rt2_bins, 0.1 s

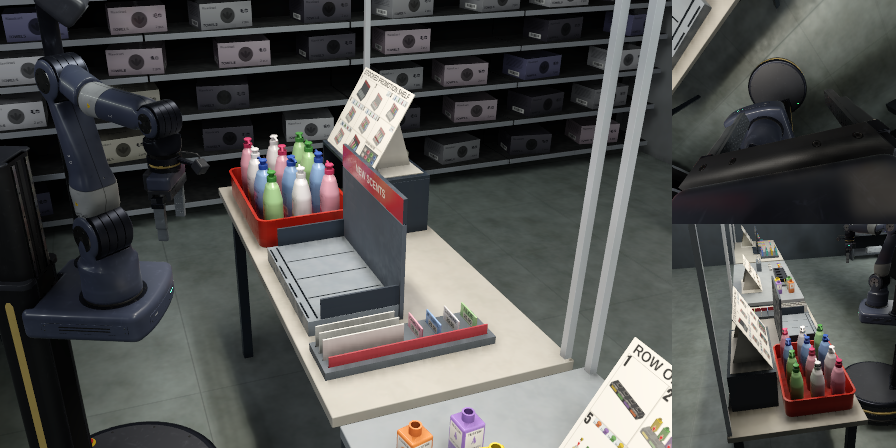R 286 -154 1185, 0 0 -100, 0 -100 0, 110. Base. Camera 742 -1438 1799, -8 90 -43, 100 8 -1

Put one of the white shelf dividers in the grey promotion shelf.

0 128 128 128 128 128 128 13 128 128 128
